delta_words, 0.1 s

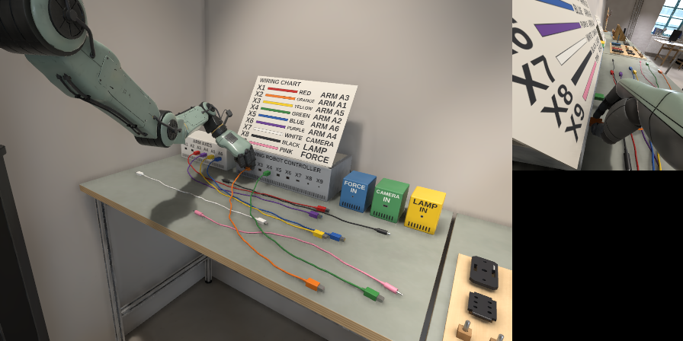R -11 430 1183, 33 90 30, 70 -1 -72, 0, tips 15 43 147, 21 72 151, 8 54 76, -14 52 67. Base. Camera 493, 2 36 93, 100 -4 0

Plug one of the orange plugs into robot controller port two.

R right 1 down 3 away 7 tipaway 0 close 1t508527489i507466485m500500500r500500500 B500500500
